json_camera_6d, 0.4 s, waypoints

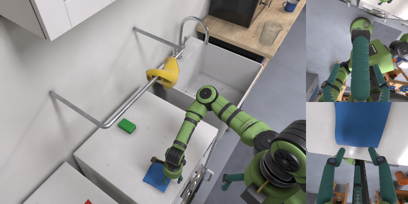R 88 365 1148, 0 64 77, -11 -76 64, 62. L 213 209 526, 0 63 78, -17 -77 62, 102. Camera 2033, 0 -63 -78
{"right": {"position": [0.088, 0.365, 1.148], "rotation": [-0.994, 0.082, -0.072, -0.110, -0.761, 0.639], "gripper": 0.062}, "left": {"position": [0.213, 0.209, 0.526], "rotation": [-0.986, 0.131, -0.101, -0.165, -0.769, 0.617], "gripper": 0.102}}

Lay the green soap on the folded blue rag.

{"right": {"position": [0.029, 0.322, 1.155], "rotation": [-0.884, 0.374, -0.281, -0.464, -0.618, 0.635], "gripper": 0.066}, "left": {"position": [0.212, 0.208, 0.526], "rotation": [-0.986, 0.131, -0.101, -0.165, -0.769, 0.617], "gripper": 0.102}}
